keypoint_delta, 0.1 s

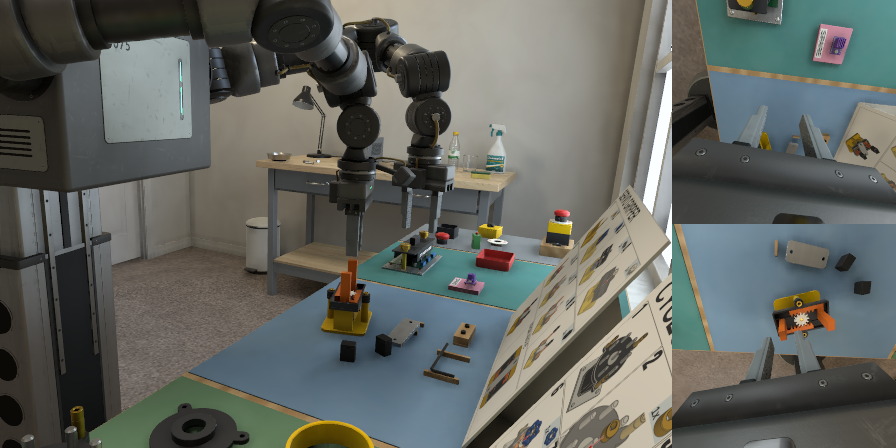R 41 231 827, 0 100 0, -19 0 -98, 30. L 174 211 938, 0 100 0, 84 0 -55, 46. Base. Camera 361, 1 23 97, 100 -4 0

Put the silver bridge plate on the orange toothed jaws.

R490481470500500500500500500 L500500500 B500500500
